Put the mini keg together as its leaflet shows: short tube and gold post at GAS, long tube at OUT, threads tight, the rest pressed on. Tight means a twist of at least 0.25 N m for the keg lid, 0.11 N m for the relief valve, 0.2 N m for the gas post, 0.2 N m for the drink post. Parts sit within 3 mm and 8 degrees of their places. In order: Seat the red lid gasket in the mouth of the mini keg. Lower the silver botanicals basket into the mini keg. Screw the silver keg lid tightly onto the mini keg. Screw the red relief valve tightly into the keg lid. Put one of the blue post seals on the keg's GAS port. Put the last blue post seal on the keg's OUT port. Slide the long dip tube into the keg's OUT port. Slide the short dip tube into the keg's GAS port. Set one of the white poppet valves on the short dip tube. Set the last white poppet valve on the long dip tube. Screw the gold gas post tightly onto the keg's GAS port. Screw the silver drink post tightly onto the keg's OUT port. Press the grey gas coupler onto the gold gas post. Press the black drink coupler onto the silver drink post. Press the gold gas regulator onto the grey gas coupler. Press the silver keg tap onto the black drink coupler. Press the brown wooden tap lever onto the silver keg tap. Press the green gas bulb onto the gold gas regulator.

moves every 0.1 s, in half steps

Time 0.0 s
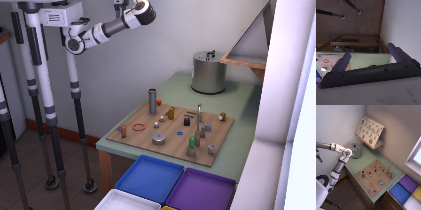C527 R446596697501600500516500599110e482569620

hold
R500494500
R500480500e500482500
R500464500e500464500
R500458500e500454500
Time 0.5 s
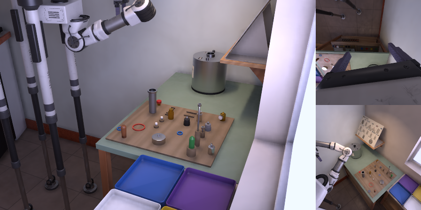C527 R446592697501600500516500599110e482565620

R500464500e501460498
R500478500e500474500
Re500492500
hold
hold
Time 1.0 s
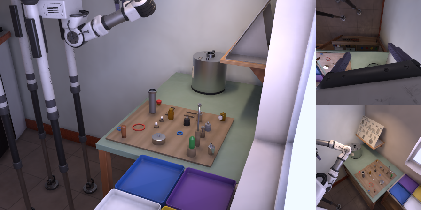C527 R446587697501600500516500599110e482560620

hold
hold
B505500500
B517499500
B533499500
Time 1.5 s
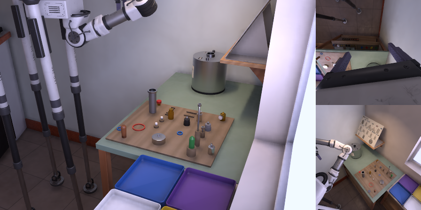C527 R449587696501600500516500599110e484560620

B548498501
B556498501
B556498501
B550498500
B538499500
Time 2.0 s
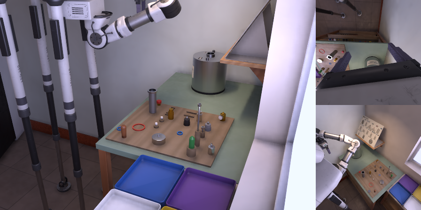C527 R476587691501600500516500599110e510560615

B521499500
hold
hold
hold
hold
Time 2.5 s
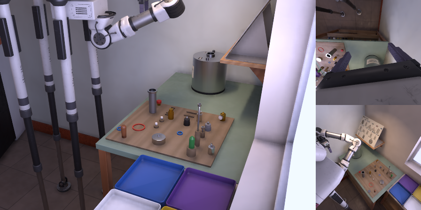C527 R479587691501600500516500599110e515560614

hold
hold
hold
R506498470500502500466
R513500437
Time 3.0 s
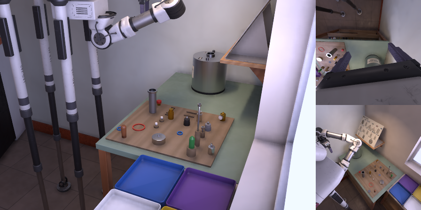C527 R480587687501600500517500599110e515560612

R518508409502506501500e482510391
R519520396501510503500e468510369
R520530390499514502500e450508360
R521534392498514499500e439512361
R521538392498514499500e422514362
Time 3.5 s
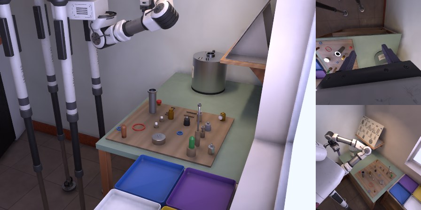C527 R484592663500600500525500597076e505564580

R523538393500516500500e407518366
R524542396500516500500e396520376
R524544396500516500500e375512386
R523546398499518502500e371514399
R523548398498518499500e368516416
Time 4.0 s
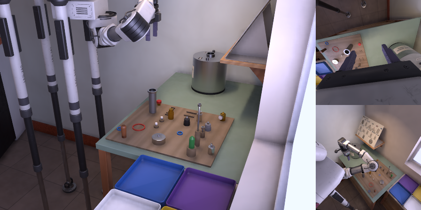C527 R490605633500600501540500592076e476569549

R522552400498518499500e368516433
R518556400498518499500e371524446
R513556400500520500500e381540456
R509558400498520499500e378528467
R502558401498518499500e382532478
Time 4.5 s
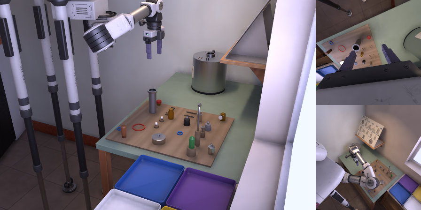C527 R493619608500600500555500584076e443576536

R494560402498518499500e390548484
R488560401500518500500e395562491
R484560401498518499500e395556500
R480560404498518499500e389522513
R475560405498518499500e394510522
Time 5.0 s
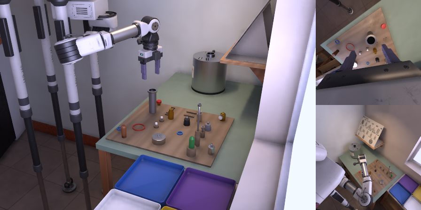C527 R489633585500600501566499575076e414588536

R472562406497518501500e407526522
R471564408498516499500e417542524
R470568412500514500500e425548526
R468572415500514500500
R471580423497514501500
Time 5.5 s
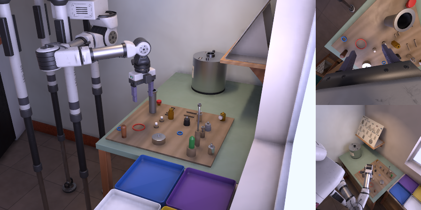C527 R480652560500600501577499564076e393597543

R473584431497512501500
R482578451e472526516
R488568470e490496506
R494550484e497488501
R499530493e498494499
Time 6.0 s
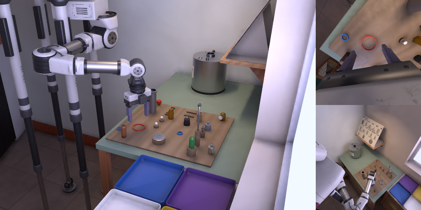C527 R476669551500600500579500561076e387601546

R501514498
R500506500500502500500
hold
hold
R500524504
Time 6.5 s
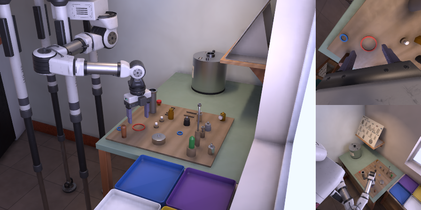C527 R476671551500600500580500560076e387602546

R499546506
R499548506
R499534502
R500520500
R500512500
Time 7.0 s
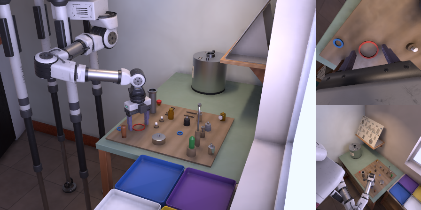C527 R476680552500600500580500560076e387606546

R500506500
hold
hold
R500500500500500500468
hold
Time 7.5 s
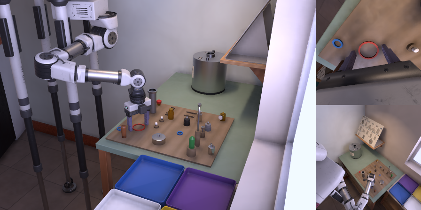C527 R476681552500600500580500560076e387606546

hold
hold
hold
hold
hold
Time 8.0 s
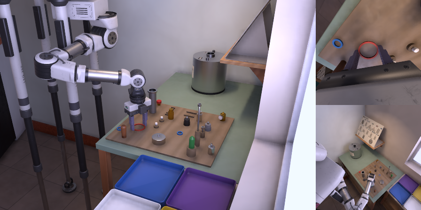C527 R476681552500600500580500561055e387606546

hold
hold
hold
R505476503
R515452510e511482492
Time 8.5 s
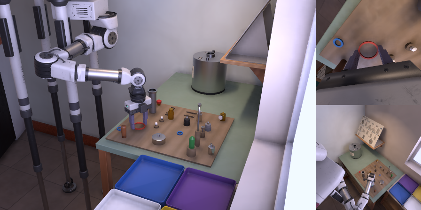C527 R477678552500600500580500561055e388605546

R539438526e535482479
R562438541e568484466
R579442556e593486459
R583448563
R583454567
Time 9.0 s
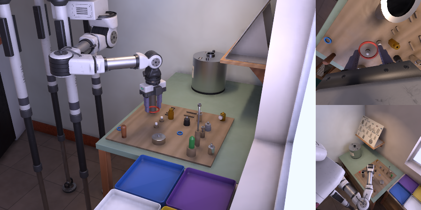C527 R492664563500600500580500561055e405601538

R582456569
R579456572
R577456575
R573456578501498498500
R570456581
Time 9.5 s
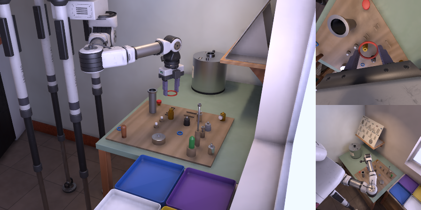C527 R512653581500600500579500561055e436595533

R567456582
R566454583
R563454586500500500500
R560454587
R559456589
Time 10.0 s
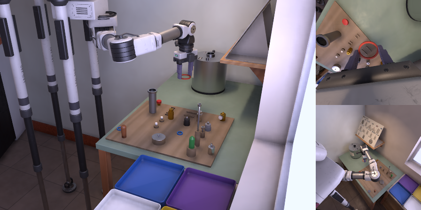C527 R529641602500600500579500561055e465588539

R559456589
R556456590
R556456590
R556456592
R556458592500498500500
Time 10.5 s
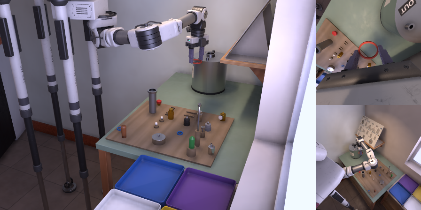C527 R545629625500600500579500561055e489580554

R553460592
R553462592
R554462595
R554466595
R554470595
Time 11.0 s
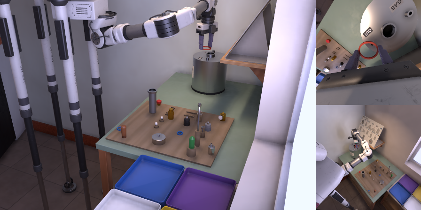C527 R560619651499600500579501562055e507574577

R553476592
R545490577
R533502556
R518506527
hold
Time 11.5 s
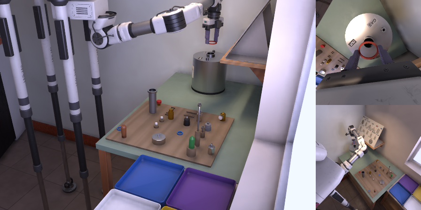C527 R569617666500600500579500562055e515573595

hold
hold
R499514502
R499528502
R499534502
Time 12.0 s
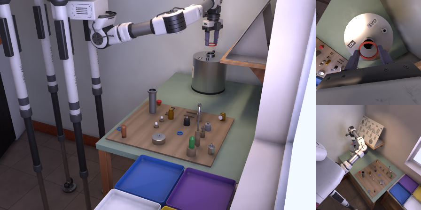C527 R569620666500600500579500562055e516574594

R500528500
R500520500
R500512500
R500506500
hold
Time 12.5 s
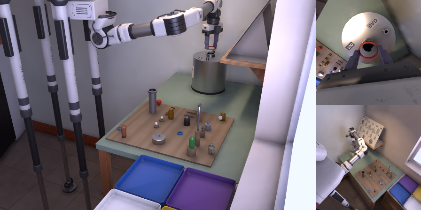C527 R569624666500600500579500562055e516576594

hold
R500512500
R500524500
R500532500
R500530500
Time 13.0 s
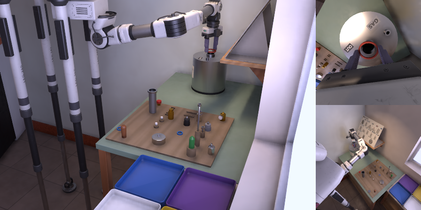C527 R569629666500600500579500562055e516578593

R500522500
R500514500
R500508500
R500506500
hold
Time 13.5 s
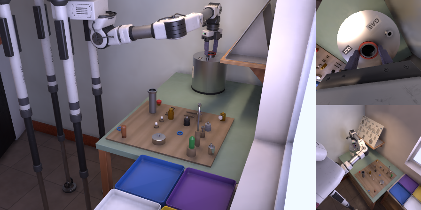C527 R569632666500600500579500562055e517580593

hold
R500500500
hold
R500502500
R500508500
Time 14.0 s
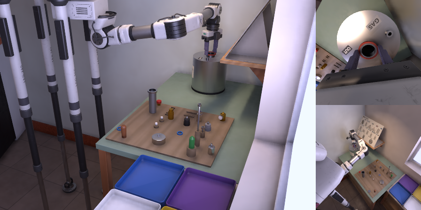C527 R569632666500600500579500562055e517580593

R500514500
R500514500
R500510500
R500506500
R500504500
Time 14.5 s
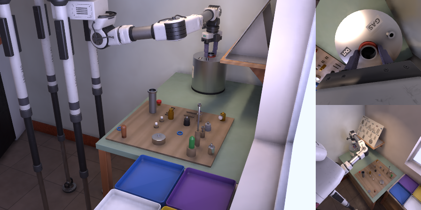C527 R569635666500600500579500562055e517582593

hold
hold
hold
R500500500500500500514
R500500500500500500513
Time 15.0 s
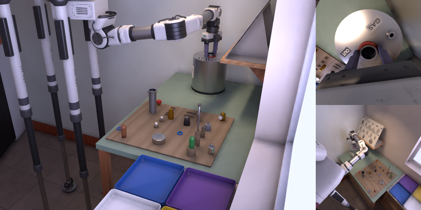C527 R569635666500600500579500562055e517582593

hold
hold
hold
hold
hold
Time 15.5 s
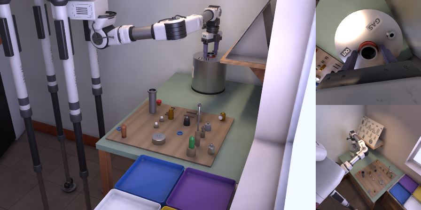C527 R569635666500600500579500562068e517582593

hold
R499474497
R492450489500500500496
R467442466
R442454441
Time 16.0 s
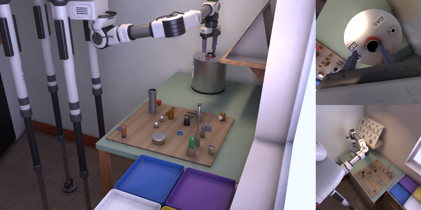C527 R565626662501600500579500562064e515578590

R426476424e452492406
R420498419500498500500
R418512418
R417518420
R415518419
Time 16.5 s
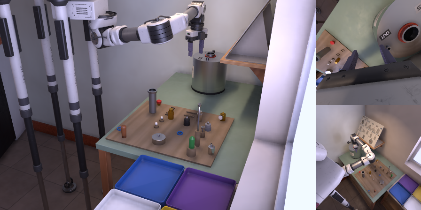C527 R544627642501600500578499563064e500577566

R415518419
R415516419
R414514420501498503500
R414512420
R415512419
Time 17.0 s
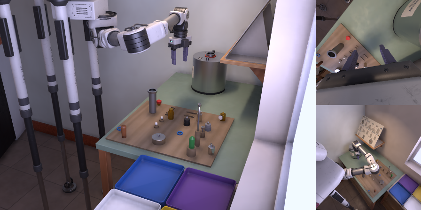C527 R522631622501600500577499563064e477581546

R416514417
R417518415
R419522414
R424526414500498500500
R428534414
